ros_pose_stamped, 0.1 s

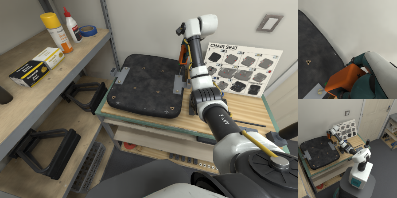R 625 -455 273, 2 -1 -100, 96 -26 3, 36, tips 15 19 124, 23 70 126, 6 70 125, -10 43 55, -22 42 51. Base. Head -20 50. Camera 74 -31 677, 59 -22 -78, -34 -94 0
pose: {position: {x: 0.6248, y: -0.4550, z: 0.2734}, orientation: {x: 0.794, y: 0.607, z: 0.005, w: 0.013}}
gripper: {position: 0.0358}
thumb: {thumb_x: 0.0151, thumb_y: 0.0194, thumb_z: 0.1243}
index: {index_x: 0.0230, index_y: 0.0701, index_z: 0.1256}
middle: {middle_x: 0.0060, middle_y: 0.0703, middle_z: 0.1254}
ring: {ring_x: -0.0103, ring_y: 0.0430, ring_z: 0.0555}
little: {little_x: -0.0220, little_y: 0.0422, little_z: 0.0507}
base: {forward: 0.0000, left: 0.0000, turn_left: 0.000}
head: {pan: -0.348, tilt: 0.873}

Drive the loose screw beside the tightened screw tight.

pose: {position: {x: 0.6248, y: -0.4550, z: 0.2733}, orientation: {x: 0.794, y: 0.607, z: 0.005, w: 0.013}}
gripper: {position: 0.0209}
thumb: {thumb_x: 0.0182, thumb_y: 0.0544, thumb_z: 0.1132}
index: {index_x: 0.0214, index_y: 0.0516, index_z: 0.1206}
middle: {middle_x: 0.0053, middle_y: 0.0539, middle_z: 0.1193}
ring: {ring_x: -0.0106, ring_y: 0.0424, ring_z: 0.0560}
little: {little_x: -0.0215, little_y: 0.0421, little_z: 0.0508}
base: {forward: -0.0002, left: -0.0001, turn_left: 0.000}
